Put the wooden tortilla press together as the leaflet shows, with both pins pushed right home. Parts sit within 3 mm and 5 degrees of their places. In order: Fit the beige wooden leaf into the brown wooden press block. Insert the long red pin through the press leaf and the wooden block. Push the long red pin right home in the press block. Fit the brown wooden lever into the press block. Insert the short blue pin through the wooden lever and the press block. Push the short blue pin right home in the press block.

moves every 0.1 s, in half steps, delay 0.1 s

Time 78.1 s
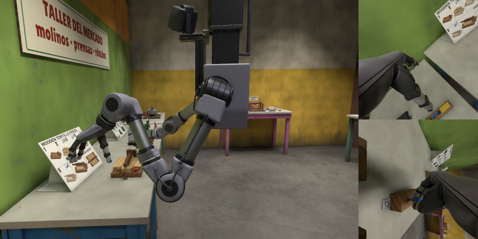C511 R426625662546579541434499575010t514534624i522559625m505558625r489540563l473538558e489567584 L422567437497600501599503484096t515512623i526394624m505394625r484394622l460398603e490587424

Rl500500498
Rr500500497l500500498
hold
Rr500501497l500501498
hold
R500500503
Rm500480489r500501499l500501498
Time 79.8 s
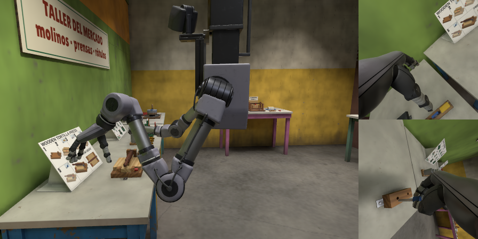C511 R429610658535589528442497581009t514535623i522560625m505558625r488543556l472540551e498574587 L422567437497600501599503484096t515512623i526394624m505394625r484394622l460398603e490587424

R522506479482518529500t508539478i498475488m500479488
R520506478481518531500
R522506479480518528500
R522506479480518528500
R522508479479518529500
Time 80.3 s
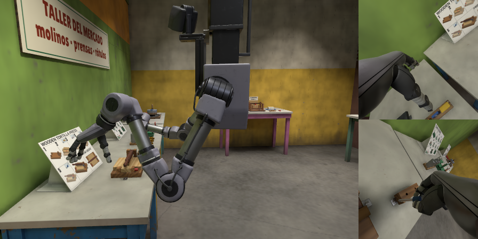C511 R434612651510599506458499591009t515535623i522560625m505558625r488543556l472540551e514582592 L422567437497600501599503484096t515512623i526394624m505394625r484394622l460398603e490587424

R522508479481518531500
R522508479481518531500
R520508478480518528500
R520508478480516528500t507538479m500481489
R520508478481516531500
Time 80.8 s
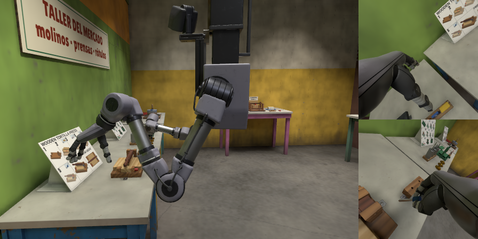C511 R438614645484598490472505596009t515535623i522560625m505557625r488543556l472540551e528584596 L422567437497600501599503484096t515512623i526394624m505394625r484394622l460398603e490587424

R522510476481518531500
R522510476479518529500
R519508477480516528500
R519508479482516529500
R520510478481518531500
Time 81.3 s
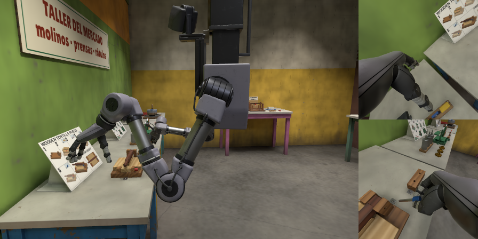C511 R443616638456587478485517597009t515535623i522560625m505557625r488543556l472540551e547584601 L422567437497600501599503484096t515512623i526394624m505394625r484394622l460398603e490587424

R519512477481518531500
R519510477481518531500
R520510475482516529500
R520510475482516529500
R517512475480516528500
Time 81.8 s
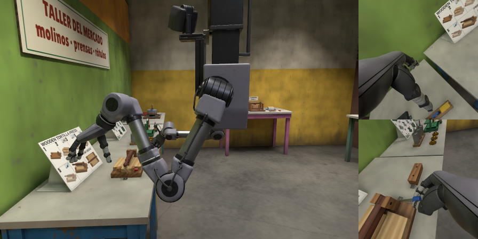C511 R447618632431567474494530595009t515535623i522560625m505557625r488543556l472540551e562582601 L422567437497600501599503484096t515512623i526394624m505394625r484394622l460398603e490587424

R501510480483514525500
R485506483487512520500
R485502490
hold
R502500501500500500500
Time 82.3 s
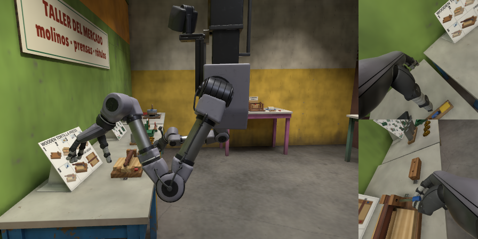C511 R446620627416549475498542591008t515535623i522560625m505557625r488543556l472540551e566585595 L422567437497600501599503484096t515512623i526394624m505394625r484394622l460398603e490587424

hold
R498502499500502503500
R497504495501510506500
R496506489499518507500
R496506489499514504500
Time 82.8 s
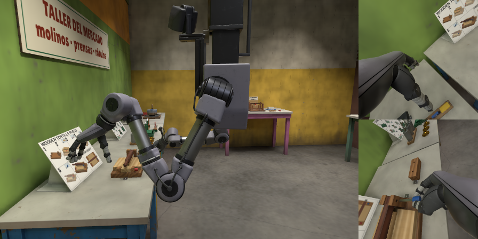C511 R446620627415548478500542591008t515535623i522560625m505557625r488543556l472540551e566586593 L422567437497600501599503484096t515512623i526394624m505394625r484394622l460398603e490587424

hold
hold
hold
R498500499
R496500499
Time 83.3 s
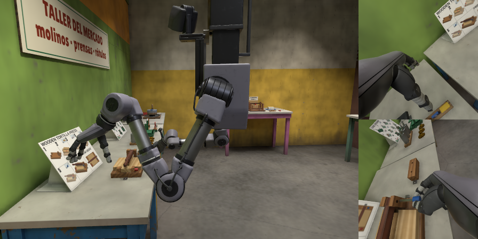C511 R446621626413546483505542591008t515535623i522560625m505557625r488543556l472540551e565589589 L422567437497600501599503484096t515512623i526394624m505394625r484394622l460398603e490587424

R492500501
R489498501
R487498500
R487498500
R489500501
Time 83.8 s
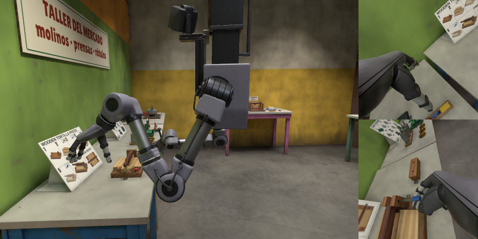C511 R443620626413546483505542590008t515535623i522560625m505557625r488543556l472540551e562590587 L422567437497600501599503484096t515512623i526394624m505394625r484394622l460398603e490587424

R489500501
R488500498
R488502498
R487502500
R489500501
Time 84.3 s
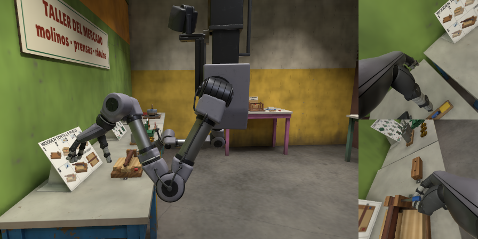C511 R440621626413546483505542591008t515535623i522560625m505557625r488543556l472540551e559591586 L422567437497600501599503484096t515512623i526394624m505394625r484394622l460398603e490587424

R489500501
R488500498t508537480i498474488
R488500498
R488500498
R487500500
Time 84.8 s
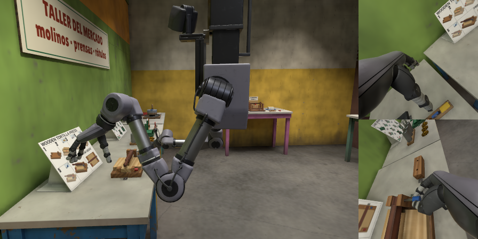C511 R437621625413546483505542591008t516535623i522560626m505557625r488543556l472540551e556592585 L422567437497600501599503484096t515512623i526394624m505394625r484394622l460398603e490587424

R487500500t506537480m500483490
R490500500
R490500500
R489500501
R487500500
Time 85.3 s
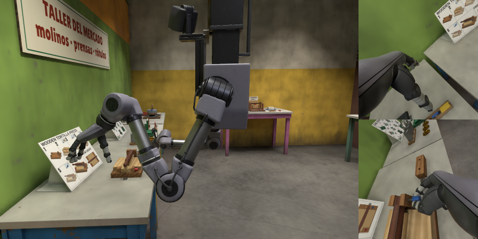C511 R434621625413546483505542591008t516535623i522560626m505557625r488543556l472540551e551593584 L422567437497600501599503484096t515512623i526394624m505394625r484394622l460398603e490587424

R490500500
hold
hold
Rt505536481m500483491
hold
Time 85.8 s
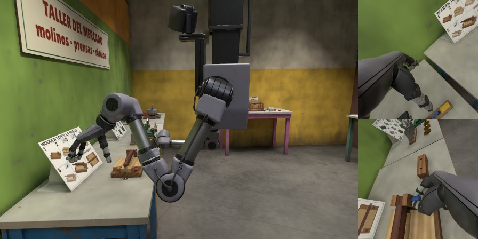C511 R432621625413546483505542591008t516535623i522560626m505557625r488543556l472540551e550593583 L422567437497600501599503484096t515512623i526394624m505394625r484394622l460398603e490587424

Rt503520493i499486495m500491496
Rt501500500i500499500m500499500
Rt501500500i500501500m500500499
Rt500500499m500501499
Rt500500499i500501499
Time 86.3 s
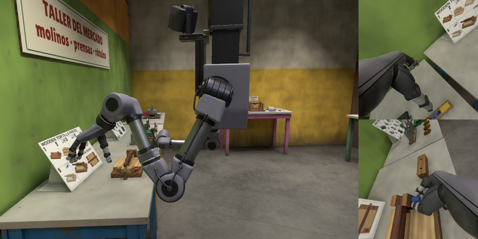C511 R432621625413546483505542591013t516532624i522562626m505558625r488543556l472540551e550593583 L422567437497600501599503484096t515512623i526394624m505394625r484394622l460398603e490587424

Ri500501500m500501500
Rt500496500i500504500m500505500
Rt500492501i501508500m500510500r500498505l500499504
Rt499494501i501505500r500499505
Rm500504501r500499505l500499504
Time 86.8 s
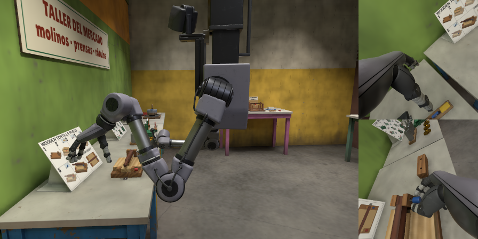C511 R432621625413546483505542591025t516527624i522568626m505566625r488541559l472540553e550593583 L422567437497600501599503484096t515512623i526394624m505394625r484394622l460398603e490587424

Rm500501500r500499505l500499504
Ri500499499r500499505l500499504
Ri500499500l500499503
Rl500499502
hold
hold
